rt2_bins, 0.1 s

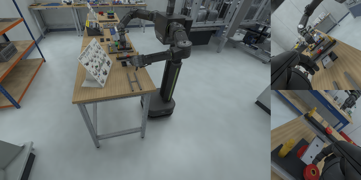R 444 -151 1010, -2 2 -100, 0 100 2, 22, tips 9 16 105, 17 63 106, 5 38 58, -8 35 52, -18 34 47. L 445 355 1070, 0 -34 -94, -1 94 -34, 52, tips 13 -7 105, 20 -71 106, 6 -72 105, -9 -34 55, -18 -33 50. Base. Camera 655 1177 1595, -19 -71 -67, -97 23 2

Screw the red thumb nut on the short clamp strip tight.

0 128 128 128 128 128 128 219 127 130 127 130 127 128 128 128 128 128 128 128 128 128 128 128 128 128 128 128 128 90 128 128 128 128 128 128 128 128 128 128 128 128 128 128 128 128 128 128
